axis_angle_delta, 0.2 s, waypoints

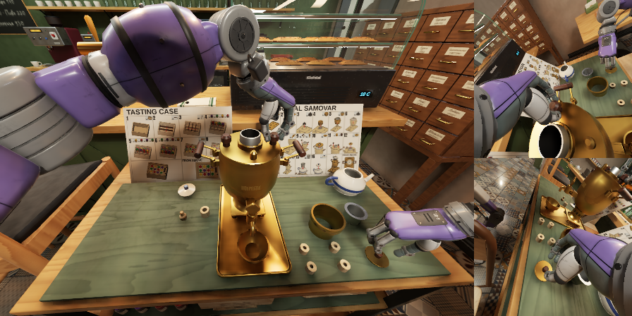R 316 -402 69, 0 0 -100, 46 89 0, 28, tips 15 26 124, 23 68 125, 6 68 126, -10 40 66. L 529 -151 287, 0 0 -100, -31 95 0, 20, tips 15 -30 124, 24 -65 125, 6 -64 125, -10 -42 57. Base. Head -8 37. Camera 195 -12 479, 79 -11 -60, -14 -99 0

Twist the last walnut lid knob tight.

right position: 0.0 0.0 0.0; thumb: 0.0 0.0 0.0; index: 0.0 0.0 0.1; middle: 0.0 0.0 0.0; ring: 0.0 0.0 0.0
left position: 0.0 0.0 0.0; rotation: 0.00 0.00 1.00 0.5; gripper: 0.6; thumb: 0.1 -0.6 -0.2; index: -0.1 0.3 -0.1; middle: 0.0 0.2 -0.1; ring: 0.0 0.0 0.1
